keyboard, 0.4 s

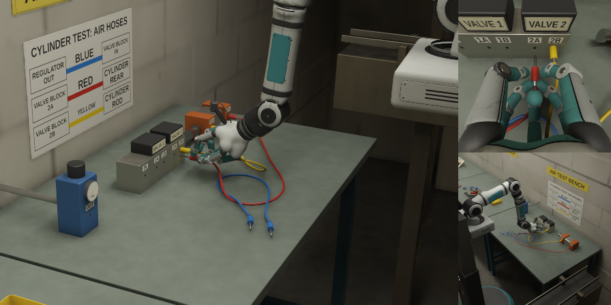R -45 775 1888, -70 65 30, 71 62 33, 24, tips 0 -28 146, 27 -9 147, 8 6 146, 12 -17 93, -7 -6 145. Base. Camera 826, 1 37 93, 100 -3 0

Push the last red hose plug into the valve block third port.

> a18 f1 w8 x2
